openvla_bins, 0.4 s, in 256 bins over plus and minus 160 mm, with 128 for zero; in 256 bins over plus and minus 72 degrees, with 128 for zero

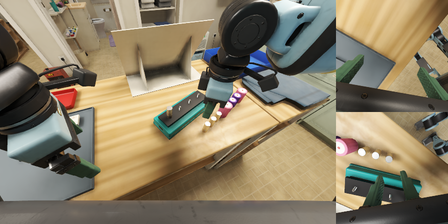R 122 -8 344, 0 63 78, -35 73 -59, 34. L -185 79 242, 0 64 77, 66 58 -47, 110. Base. Head 0 51. Camera 384, 0 -63 -77

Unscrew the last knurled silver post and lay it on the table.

106 121 126 128 167 176 79 128 128 128 128 128 128 255 128 128 128 128 128
